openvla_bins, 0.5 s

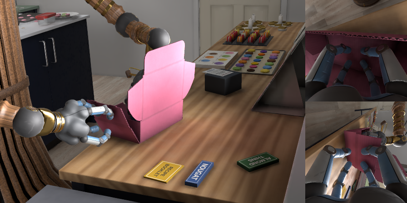R -162 67 1383, 59 5 81, 68 -57 -46, 49, tips 0 -35 179, 35 0 178, 0 34 179, -35 0 179. L -28 58 1561, -17 98 7, -14 -10 99, 47, tips 0 32 178, 34 0 178, 0 -35 179, -33 0 178. Base. Camera 1411, -5 -94 -34

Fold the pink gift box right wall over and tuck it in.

153 109 154 121 127 134 66 128 128 128 128 128 128 128 127 129 128 128 128 128 128 128 128 128 128 77 128 130 128 128 128 128 128 128 128 127 128 128 128 128 128
